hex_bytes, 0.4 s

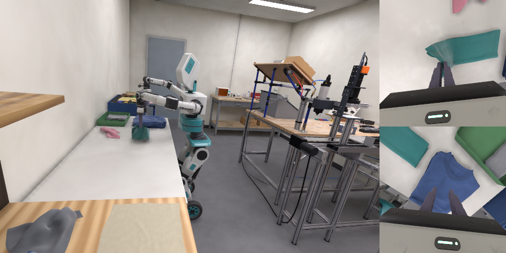R -427 404 2002, 0 100 0, -64 0 77, 40. L -357 480 1491, -2 99 13, -18 -14 97, 7. Base. Camera 1455, 3 29 96, 100 -9 0

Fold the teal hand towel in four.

800800800800800800B017EBAB67257E781E7EDFF3800800800
